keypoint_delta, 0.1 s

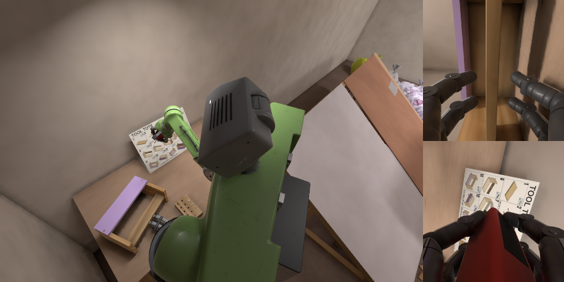R -254 782 754, -43 83 35, -73 -55 40, 18, tips 21 -16 144, 18 18 146, -18 16 145, -18 -16 145. L -272 1090 402, -93 0 38, 0 100 0, 40, tips 19 28 147, 18 -28 147, -18 -27 146, -18 28 147. Base. Camera 1158, 3 74 68, 100 -3 0

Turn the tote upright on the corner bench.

R500499500490492505512508494t497533480i502450464m500454466r500547466 L496499501501504501501495501t500500500i500500500m500500500r500500500 B500500500
